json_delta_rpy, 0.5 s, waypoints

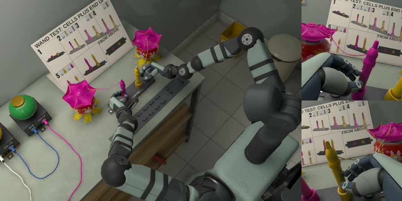R 629 -63 906, 35 79 -50, 91 -41 -1, 9, tips 13 29 105, 20 50 105, 5 50 106, -8 34 55. L 627 67 906, 37 -78 -50, -90 -43 0, 9, tips 13 -29 105, 20 -50 105, 5 -50 105, -8 -34 56. Base. Camera 53 430 2010, 37 -34 -87, -71 -70 -3

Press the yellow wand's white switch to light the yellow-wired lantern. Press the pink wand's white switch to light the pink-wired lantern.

{"right": {"position": {"x": -25.3, "y": -31.5, "z": 15.1}, "rotation": {"roll": -3.9, "pitch": 2.6, "yaw": -4.6}, "grip": 0.23, "thumb": {"thumb_x": -0.1, "thumb_y": -6.6, "thumb_z": 0.0}, "index": {"index_x": 0.0, "index_y": 6.9, "index_z": 0.5}, "middle": {"middle_x": 0.0, "middle_y": 5.8, "middle_z": 0.0}, "ring": {"ring_x": 0.3, "ring_y": 0.0, "ring_z": 0.0}}, "left": {"position": {"x": -27.7, "y": 30.4, "z": 13.8}, "rotation": {"roll": 3.6, "pitch": 2.8, "yaw": 4.6}, "grip": 0.23, "thumb": {"thumb_x": -0.1, "thumb_y": 7.2, "thumb_z": 0.0}, "index": {"index_x": 0.0, "index_y": -6.4, "index_z": 0.0}, "middle": {"middle_x": 0.0, "middle_y": -5.9, "middle_z": 0.0}, "ring": {"ring_x": 0.0, "ring_y": 0.0, "ring_z": -0.4}}, "base": {"forward": 0.2, "left": 0.0, "turn_left": 0.0}}
